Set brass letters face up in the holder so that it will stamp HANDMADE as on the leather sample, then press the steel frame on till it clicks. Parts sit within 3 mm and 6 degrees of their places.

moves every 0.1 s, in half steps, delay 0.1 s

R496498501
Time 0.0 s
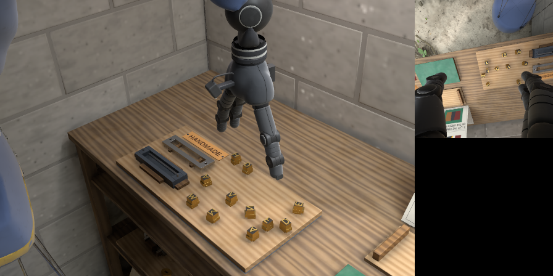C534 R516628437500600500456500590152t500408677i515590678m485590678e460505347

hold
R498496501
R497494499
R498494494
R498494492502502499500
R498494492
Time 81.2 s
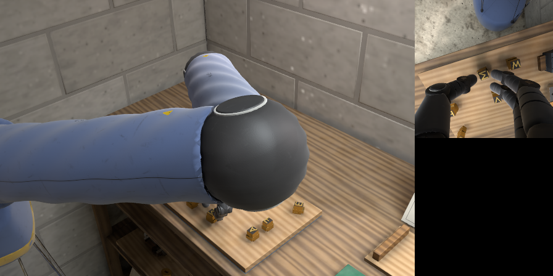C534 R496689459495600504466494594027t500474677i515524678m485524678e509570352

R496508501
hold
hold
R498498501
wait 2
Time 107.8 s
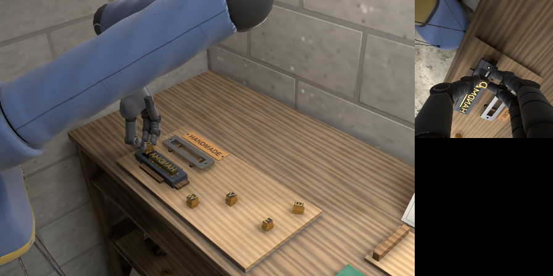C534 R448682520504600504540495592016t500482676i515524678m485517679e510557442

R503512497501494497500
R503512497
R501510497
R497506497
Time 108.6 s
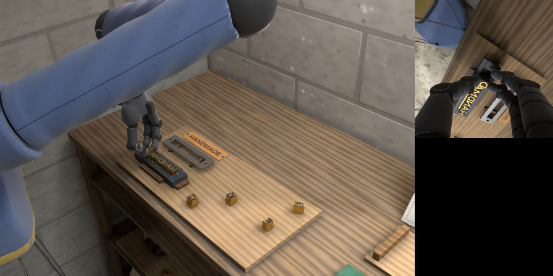C534 R449686519505600505537494593016t500482676i515524678m485517679e511559441

R498508501
R499508503
R499504504
R499500504
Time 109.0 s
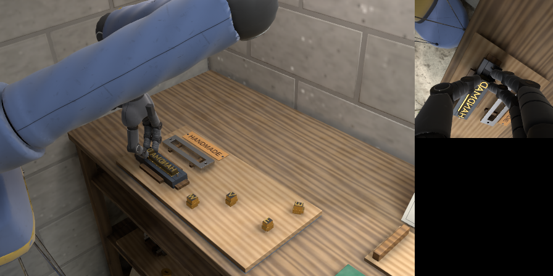C534 R449688519505600505537494593016t500483675i515524678m485518679e512561442

Rt500499502m500496499
Rt500500502m500493498
Rt500501501
Rm500494498
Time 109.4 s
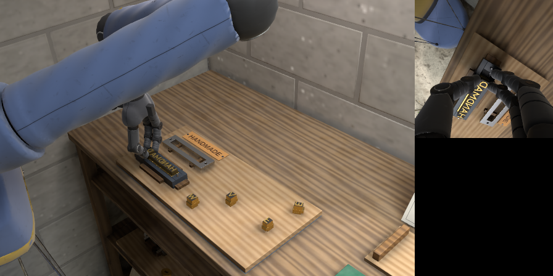C534 R449687519505600505537494593016t500482677i515524678m485517679e512561442

Rt500501500m500498499
R498500501t500499499i500501500m500501500
R498496501t500498500i500503500m500503500
R498490501t500496500i500504500m500504500
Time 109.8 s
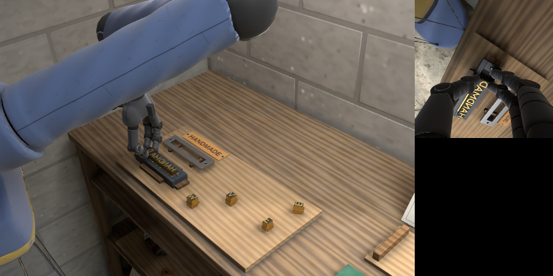C534 R449687519505600505537494593018t500481677i515525678m485519679e512561442

R498476501t500496500i500505500m500504500
R501468497499498498500i500501500
R519472487500492500500t500497500i500497500m500504499
R540482474500484500500i500495500
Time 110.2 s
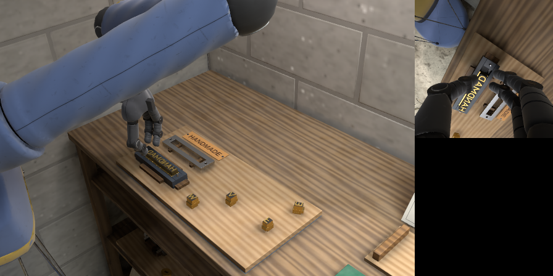C534 R451682518505600505535494593027t500476677i515528678m485523679e512557438

R569490459501476502500t500498500m500502499e520500399
R588496446501470502500
R600498440501466502500m500499500
R604500439499464503500
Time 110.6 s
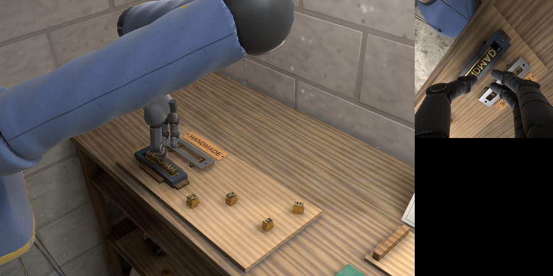C534 R466681509503600506517493598027t500475677i515524678m485525678e515557420

R605498441498464501500e505514381
R603496441500464500500e496508390
R603496441500464500500e494512397
R603498441498464501500e493516408
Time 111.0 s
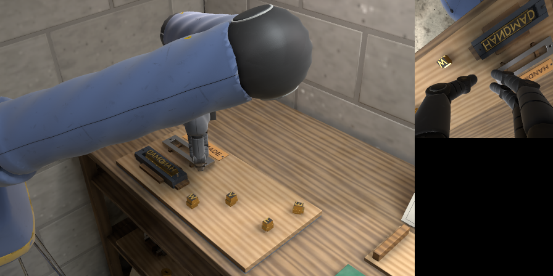C534 R489681496499600507490493599027t500474677i515524678m485524678e516561394

R605500441498464501500e491512419
R604498439498464501500e489510426
R604496439499464498500e488510437
R604498439497464499500e489504453
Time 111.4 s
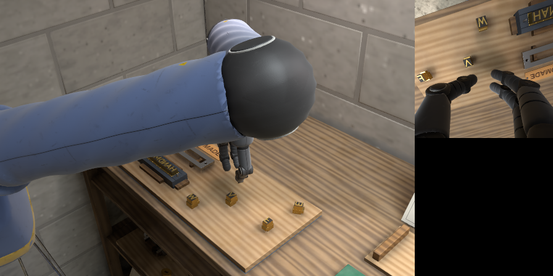C534 R513681482496600506464493593027t500474677i515524678m485524678e514563375

R604498439497464499500e490502463
R603496441497464499500e493502471
R595498444497466499500e496504480
R585502451497472499500e499506492
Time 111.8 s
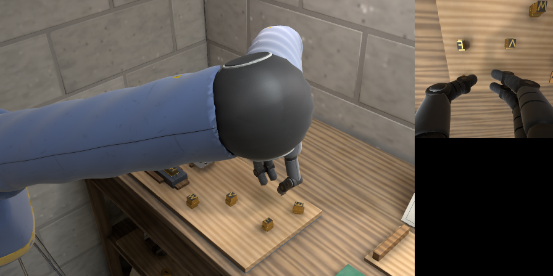C534 R536682469494600504440493580027t500474677i515524678m485524678e512564366

R558510466497480499500e502506499
R532512483497488499500e504506505
R511510494e504506505
R502508499499498498500
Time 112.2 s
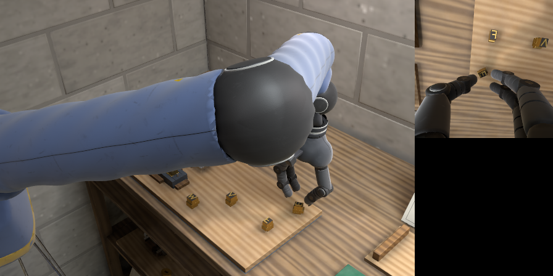C534 R547684462492600502430493572027t500474677i515524678m485524678e512565365

hold
R498500501499500498500
hold
hold
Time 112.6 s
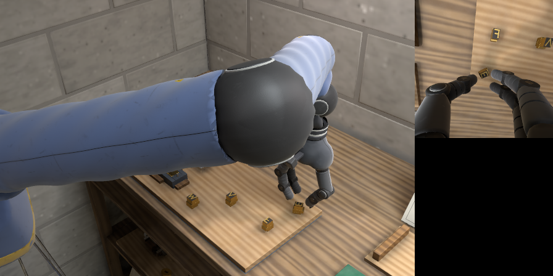C534 R548685462493600502430494571027t500474677i515524678m485524678e512565365

hold
hold
hold
R496496501
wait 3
R497504503
R497512505
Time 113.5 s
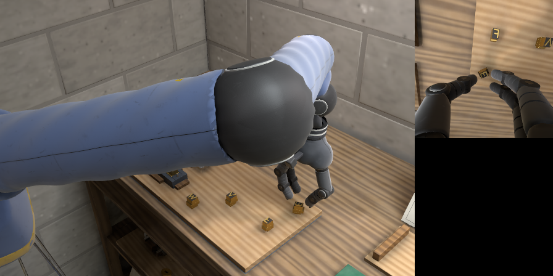C534 R547685462493600502430494571027t500474677i515524678m485524678e512565365

R497518505500498500500
R499518503
R498516501
R498510501
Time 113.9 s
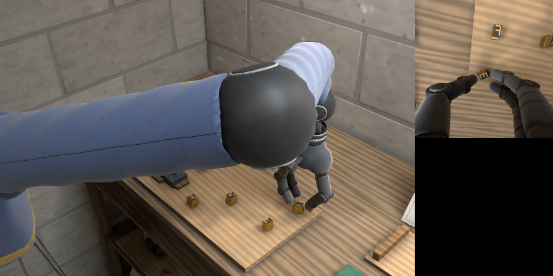C534 R548690463493600502429494571027t500474677i515524678m485524678e513567366

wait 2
R496496501
hold
Rt500505500i500497501
hold
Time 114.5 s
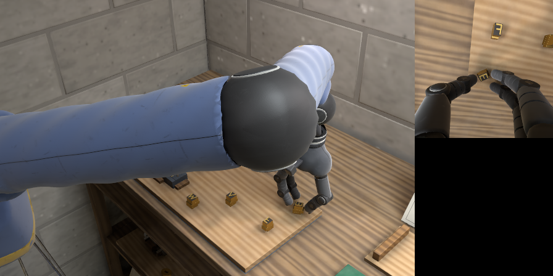C534 R547691463493600502429494571027t500474677i515524678m485524678e513568366

Rt500505500i500496500
Rt500504500i500495499
Ri500494499
Ri500495499
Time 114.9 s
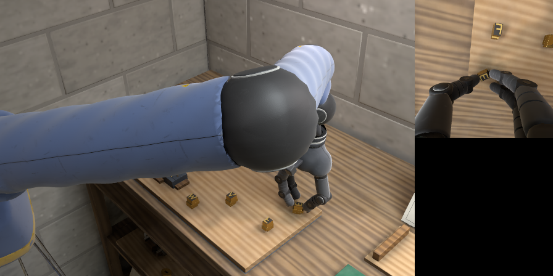C534 R548691463493600502430494571019t500480677i515520679m485524678e513568366

Rt500502500i500495500
Rt500503499i500495499
Rt500504499i500494499
Rt500505499i500493498
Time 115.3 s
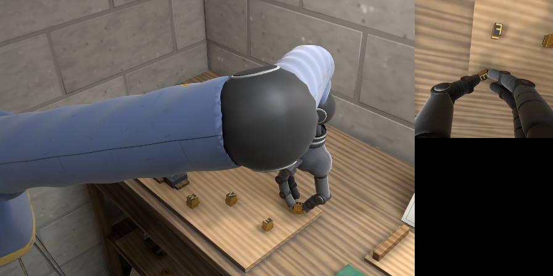C534 R547691463493600502430494571017t500481677i515517679m485524678e513568366

Rt500506498i500492497
hold
hold
R498486501
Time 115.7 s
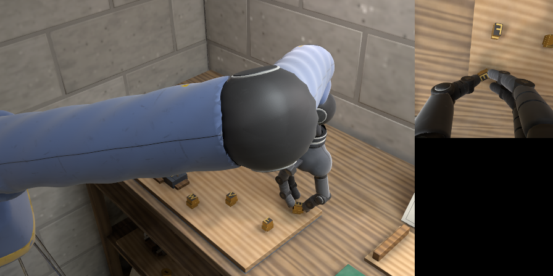C534 R548691463493600502430494571016t500482677i515517679m485524678e513568366

R496474501
R494454502
R489440506500498500500e491474499
R470448518500492500500e492472509
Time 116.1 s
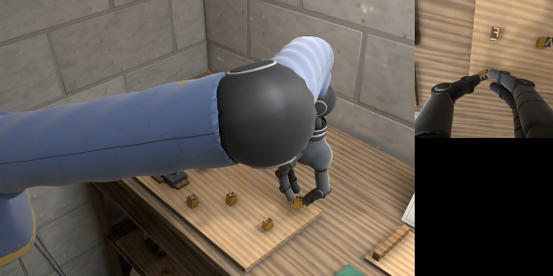C534 R547684463493600502429494571016t500482677i515517679m485524678e512566365

R448470534500486500500e498478520
R424486550500478500500
R406492560500472500500
R396498563498470501500
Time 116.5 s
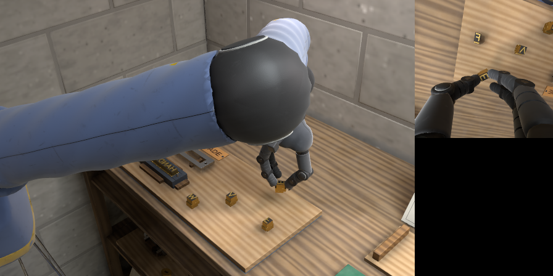C534 R535679471494600501421494561016t500482677i515517679m485524678e511560369

R395496564498470501500e510488556
R395496564501468502500e507484559
R393496564501468502500e508488563
R393496564501470502500e508490569
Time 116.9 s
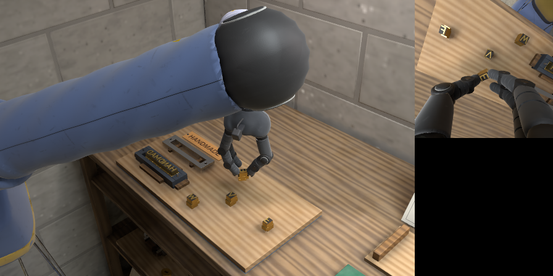C534 R512679484494600499409495541016t500482677i515517679m485524678e513557381

R393496564501470502500e505488574
R391498567501468502500e504490583
R393500566501468502500e502494590
R394498568501470502500e499494593
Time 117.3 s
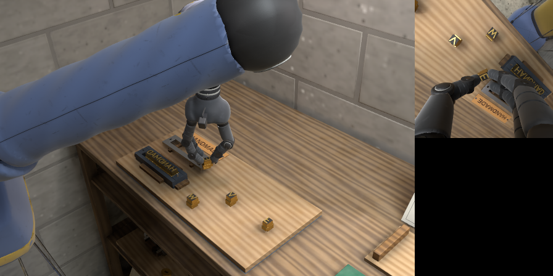C534 R489679498494600497402495519016t500482677i515517679m485524678e514553399

R395498566501470502500e494494597
R395498566501468502500e490494598
R393498566501468502500e485494602
R396498563501470502500e480496601
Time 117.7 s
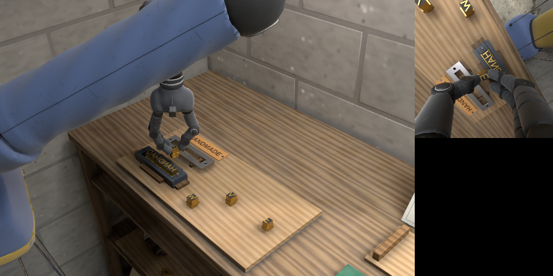C534 R467679513495600496400495495016t500482677i515517679m485524678e512550422

R403500557501474502500e478498595
R428506542503480501500
R450510529503486501500
R475510514500492500500
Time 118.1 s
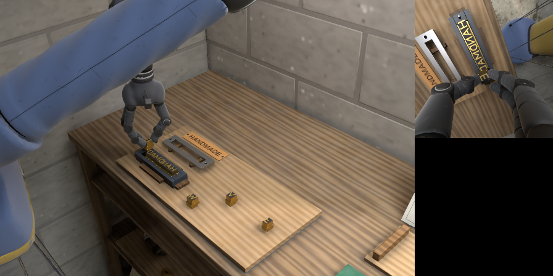C534 R449680523495600495403494478016t500482677i515517679m485524678e507549443

R492508507500498500500
R499504503
hold
R497498499
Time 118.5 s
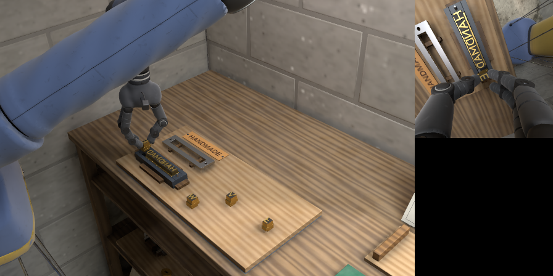C534 R448682525495600495403494476016t500482677i515517679m485524678e506550447

hold
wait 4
R498500501
hold
hold
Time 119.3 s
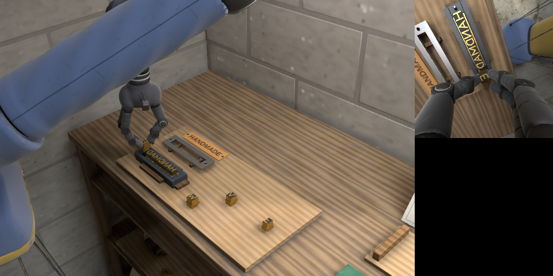C534 R448682524495600495403494476016t500482677i515517679m485524678e506551446

hold
R500502500498502501500
R504508499499504503500
R506510498499504503500
R504508499
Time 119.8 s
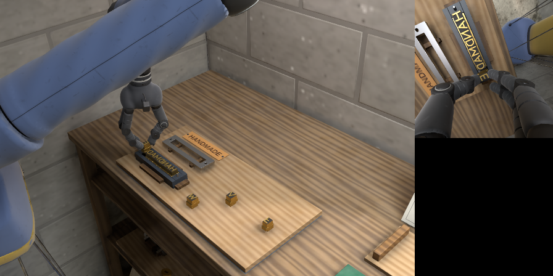C534 R448683524494600495403493477016t500482677i515517679m485524678e507552446

R500506500
R496504499
R495502497
R495502497
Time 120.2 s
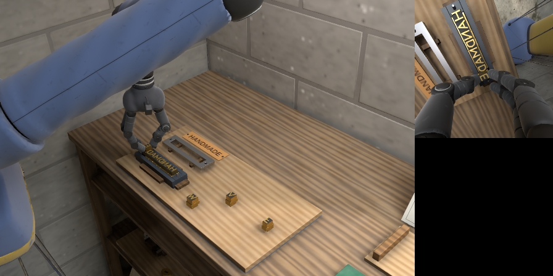C534 R449685524494600494403492478016t500482677i515517679m485524678e508554446

R493502498
R494502500
R496504501
R498506501
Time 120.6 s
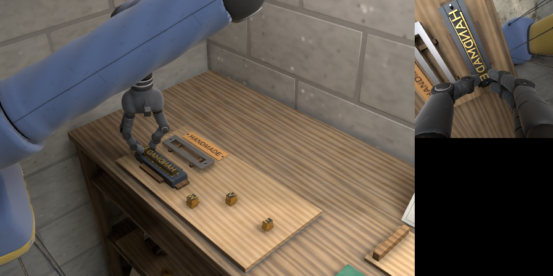C534 R448686523494600494403493478016t500482677i515517679m485524678e508554446

R499506503
R499506504
R499504504i500496498
Ri500493498
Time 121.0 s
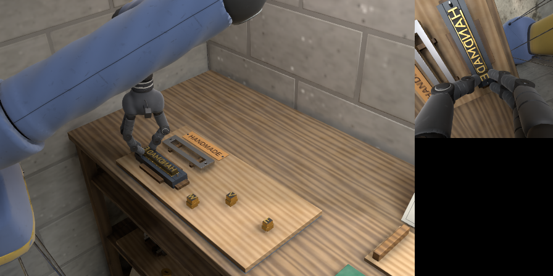C534 R448687524494600494403493478015t500483676i515518679m485524678e508555447

Rt500503499i500492497
Ri500492497
Rt500502500i500494498
Rt500501500i500498500
